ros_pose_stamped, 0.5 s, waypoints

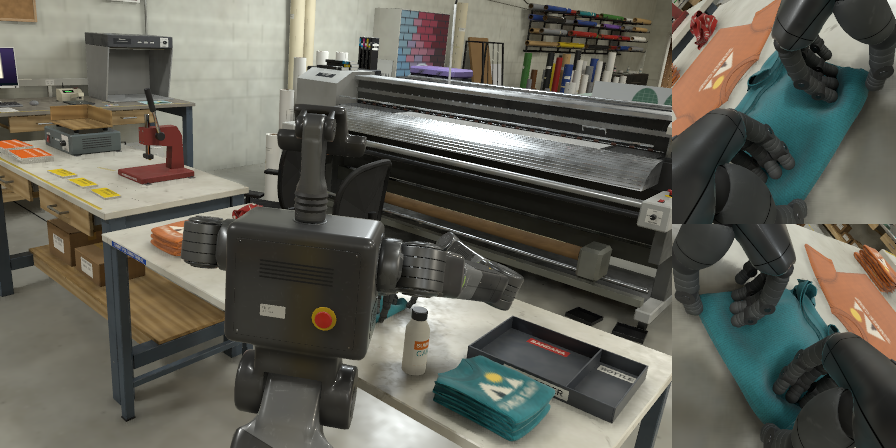R 543 -172 20, 1 10 -99, 0 99 10, 28, tips 16 25 124, 21 68 125, 4 67 125, -12 67 122, -28 70 109. L 445 -115 19, 8 6 -99, -86 -50 -10, 28, tips 15 -25 124, 21 -68 125, 4 -67 125, -13 -69 121, -28 -69 109. Base. Camera -1081 -250 778, 94 17 -31, 19 -98 6
right_pose: {position: {x: 0.5434, y: -0.1724, z: 0.0196}, orientation: {x: 0.002, y: 0.999, z: 0.052, w: 0.004}}
right_gripper: {position: 0.0276}
right_thumb: {thumb_x: 0.0155, thumb_y: 0.0248, thumb_z: 0.1241}
right_index: {index_x: 0.0207, index_y: 0.0676, index_z: 0.1255}
right_middle: {middle_x: 0.0040, middle_y: 0.0672, middle_z: 0.1251}
right_ring: {ring_x: -0.0123, ring_y: 0.0671, ring_z: 0.1220}
right_little: {little_x: -0.0275, little_y: 0.0701, little_z: 0.1094}
left_pose: {position: {x: 0.4448, y: -0.1151, z: 0.0194}, orientation: {x: -0.865, y: 0.499, z: -0.020, w: 0.047}}
left_gripper: {position: 0.0275}
left_thumb: {thumb_x: 0.0151, thumb_y: -0.0253, thumb_z: 0.1241}
left_index: {index_x: 0.0210, index_y: -0.0681, index_z: 0.1249}
left_middle: {middle_x: 0.0038, middle_y: -0.0674, middle_z: 0.1248}
left_ring: {ring_x: -0.0126, ring_y: -0.0686, ring_z: 0.1212}
left_little: {little_x: -0.0276, little_y: -0.0688, little_z: 0.1089}
base: {forward: 0.0000, left: 0.0000, turn_left: 0.000}

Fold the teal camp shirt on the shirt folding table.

right_pose: {position: {x: 0.5470, y: -0.1650, z: 0.0177}, orientation: {x: 0.003, y: 0.999, z: 0.049, w: 0.004}}
right_gripper: {position: 0.0120}
right_thumb: {thumb_x: 0.0148, thumb_y: 0.0315, thumb_z: 0.1242}
right_index: {index_x: 0.0209, index_y: 0.0564, index_z: 0.1252}
right_middle: {middle_x: 0.0041, middle_y: 0.0583, middle_z: 0.1250}
right_ring: {ring_x: -0.0123, ring_y: 0.0556, ring_z: 0.1215}
right_little: {little_x: -0.0277, little_y: 0.0589, little_z: 0.1095}
left_pose: {position: {x: 0.4508, y: -0.1082, z: 0.0180}, orientation: {x: -0.865, y: 0.499, z: -0.018, w: 0.046}}
left_gripper: {position: 0.0138}
left_thumb: {thumb_x: 0.0152, thumb_y: -0.0310, thumb_z: 0.1242}
left_index: {index_x: 0.0211, index_y: -0.0599, index_z: 0.1250}
left_middle: {middle_x: 0.0040, middle_y: -0.0603, middle_z: 0.1251}
left_ring: {ring_x: -0.0126, ring_y: -0.0606, ring_z: 0.1212}
left_little: {little_x: -0.0277, little_y: -0.0589, little_z: 0.1089}
base: {forward: 0.0000, left: -0.0001, turn_left: 0.000}
